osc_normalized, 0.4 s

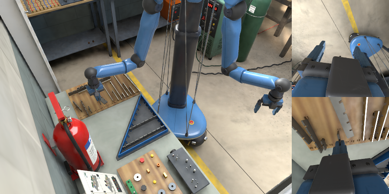R 369 -534 71, 0 0 -100, -65 76 0, 5. L 343 503 111, 0 0 -100, 0 -100 0, 94. Base. Camera 1222 -51 1154, -64 -12 -76, -17 99 -2

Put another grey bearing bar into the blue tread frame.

[-0.006, 0.023, 0.021, 0.000, 0.000, 0.028, 1.00, 0.000, 0.000, 0.000, 0.000, 0.000, 0.000, -1.00, 0.000, 0.000, 0.000]
